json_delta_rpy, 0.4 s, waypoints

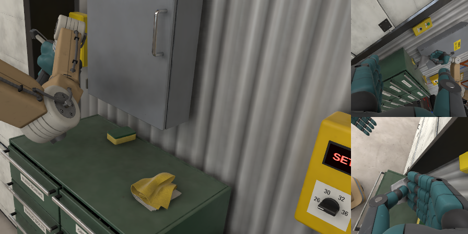R 658 -334 233, 52 37 -77, 81 -49 32, 0, tips 0 -16 178, 43 5 182, 14 6 182, -14 6 182, -43 5 182. L 646 133 100, 42 -91 -3, -44 -23 87, 156, tips 0 96 180, 43 -93 184, 14 -93 184, -14 -93 184, -43 -93 184. Camera -474 -667 634, 91 -8 -40, -4 -99 9

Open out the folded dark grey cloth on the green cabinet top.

{"right": {"position": {"x": 2.7, "y": 2.9, "z": 0.2}, "rotation": {"roll": 11.2, "pitch": 1.4, "yaw": -10.3}, "thumb": {"thumb_x": 0.0, "thumb_y": 9.9, "thumb_z": -4.0}, "index": {"index_x": 0.0, "index_y": -4.5, "index_z": -2.0}, "middle": {"middle_x": 0.0, "middle_y": -4.5, "middle_z": -2.0}, "ring": {"ring_x": 0.0, "ring_y": -4.5, "ring_z": -2.0}, "little": {"little_x": 0.0, "little_y": -4.5, "little_z": -2.0}}, "left": {"position": {"x": 0.2, "y": 0.1, "z": -0.1}, "rotation": {"roll": 0.0, "pitch": 0.1, "yaw": 0.0}, "thumb": {"thumb_x": 0.0, "thumb_y": -0.2, "thumb_z": 0.1}, "index": {"index_x": 0.0, "index_y": 0.9, "index_z": 0.0}, "middle": {"middle_x": 0.0, "middle_y": 0.9, "middle_z": 0.0}, "ring": {"ring_x": 0.0, "ring_y": 0.9, "ring_z": 0.0}, "little": {"little_x": 0.0, "little_y": 0.9, "little_z": 0.0}}}
